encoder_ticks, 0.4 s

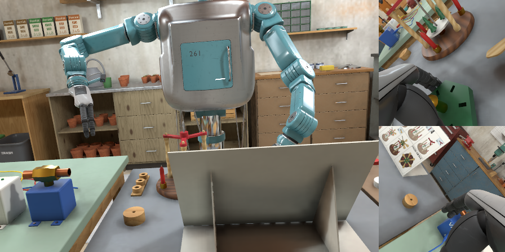R joints 41 77 -53 105 72 -42 7, 458 -379 243, 0 1 -100, 93 37 0, 96, tips 15 -12 123, 22 106 124, 4 106 125. L joints 40 20 -46 48 81 -61 -85, 473 164 27, 0 0 -100, -9 100 0, 96, tips 15 12 123, 21 -106 124, 4 -107 126. Torso joints 418. Base. Camera 1400 2 469, -97 -7 -25, -5 100 -8
2514,2920,1447,3248,2865,1567,2127,96,15,-12,123,22,106,124,4,106,125,2503,2279,1521,2597,2972,1356,1082,96,15,12,123,21,-106,124,4,-107,126,418,0,0,2048

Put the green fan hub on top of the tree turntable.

2514,2921,1447,3248,2865,1567,2127,96,15,-12,123,21,106,125,4,106,125,2503,2278,1521,2596,2972,1357,1082,88,15,2,125,21,-101,126,4,-102,126,418,0,0,2048
